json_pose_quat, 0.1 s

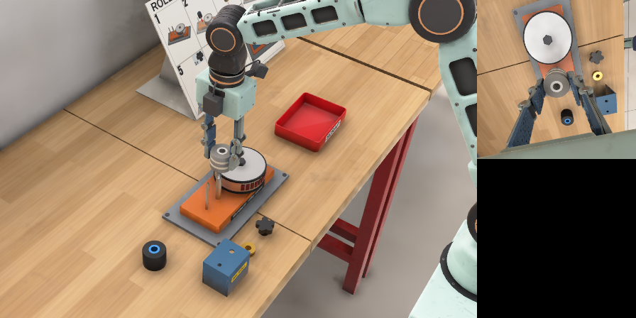R 552 62 1012, 0 0 -100, -100 0 0, 45. Base. Camera 27 882 1890, 38 -64 -67, -83 -56 7
{"arm": {"position": [0.552, 0.062, 1.012], "rotation": [0.001, 0.709, -0.706, 0.000], "gripper": 0.045}, "base": [0.000, 0.000, 0.000]}

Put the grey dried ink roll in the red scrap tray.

{"arm": {"position": [0.551, 0.028, 1.011], "rotation": [0.000, 0.708, -0.706, -0.001], "gripper": 0.035}}
